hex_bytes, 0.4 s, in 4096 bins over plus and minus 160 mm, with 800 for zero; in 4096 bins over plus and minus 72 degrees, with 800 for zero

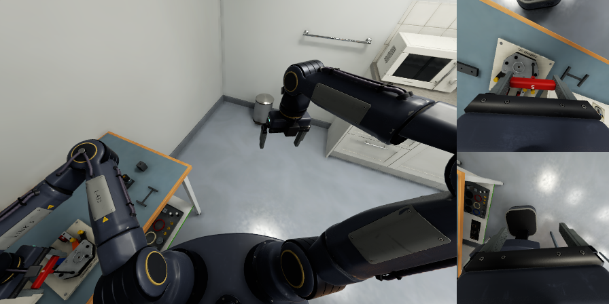R 173 403 361, 0 100 0, 100 0 8, 110. L -565 633 22, -1 100 1, -13 1 -99, 83. Base. Camera 773, 0 78 63, 100 0 0

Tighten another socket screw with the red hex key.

8008008008008008000008048047FA8037FB82A554800800800
